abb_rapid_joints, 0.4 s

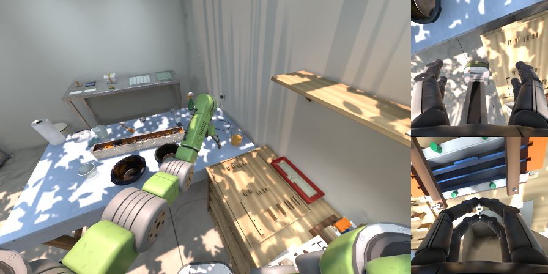R joints 89 -15 84 37 130 135 -149, 91 -628 191, 1 0 -100, -99 -16 -1, 0, tips 19 -7 146, 18 7 146, -18 7 146, -18 -6 146. L joints -23 66 -12 63 110 159 -137, 635 -38 298, 0 0 -100, 0 -100 0, 126, tips 18 74 147, 18 -74 147, -18 -74 147, -18 74 147. Torso joints 845. Base. Camera 116 -7 847, 73 -4 -68, -6 -100 0
T_ROB_R: MoveAbsJ [89.3,-15.2,84.2,37.4,130.3,135.1,-148.9], vmax, fine, tool0;
T_ROB_R: g_MoveTo 0.0;
T_ROB_R: Set_thumb [18.9,-6.9,145.9];
T_ROB_R: Set_index [18.4,7.0,146.0];
T_ROB_R: Set_middle [-18.4,7.0,145.8];
T_ROB_R: Set_ring [-18.4,-6.3,146.1];
T_ROB_L: MoveAbsJ [-22.9,66.4,-12.1,62.6,110.0,159.5,-137.2], vmax, fine, tool0;
T_ROB_L: g_MoveTo 126.1;
T_ROB_L: Set_thumb [18.4,74.0,146.6];
T_ROB_L: Set_index [18.4,-74.1,146.5];
T_ROB_L: Set_middle [-18.4,-74.1,146.5];
T_ROB_L: Set_ring [-18.4,74.1,146.5];
Set_torso [844.6];
Set_base [0.0,0.0,0.0];

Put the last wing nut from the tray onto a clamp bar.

T_ROB_R: MoveAbsJ [99.1,-11.2,81.1,33.7,133.8,129.5,-162.3], vmax, fine, tool0;
T_ROB_R: Set_thumb [18.6,1.8,141.6];
T_ROB_R: Set_index [18.4,-6.0,140.1];
T_ROB_R: Set_middle [-18.4,-6.4,139.2];
T_ROB_R: Set_ring [-18.4,7.6,140.1];
T_ROB_L: MoveAbsJ [-22.8,66.5,-12.2,62.5,110.1,159.3,-137.1], vmax, fine, tool0;
